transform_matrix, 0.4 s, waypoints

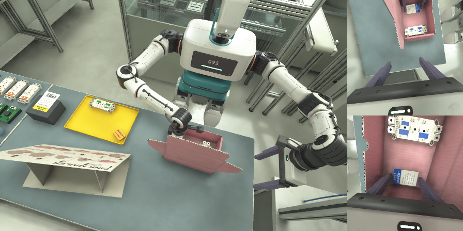R 474 -68 868, 0 0 -100, 100 -2 0, 95. L 570 252 1067, 1 -23 -97, -100 2 -1, 100. Base. Camera 837 -46 1701, -53 -8 -84, -27 96 8
right matrix: 0.016 1.000 -0.003 0.474 1.000 -0.016 0.000 -0.068 0.000 -0.003 -1.000 0.868; gripper: 0.095
left matrix: -0.025 -1.000 0.007 0.570 -0.972 0.023 -0.233 0.252 0.233 -0.012 -0.972 1.067; gripper: 0.100
base: 0.000 0.000 0.000

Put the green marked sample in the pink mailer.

right matrix: 0.016 1.000 -0.003 0.471 1.000 -0.016 0.000 -0.077 0.000 -0.003 -1.000 0.943
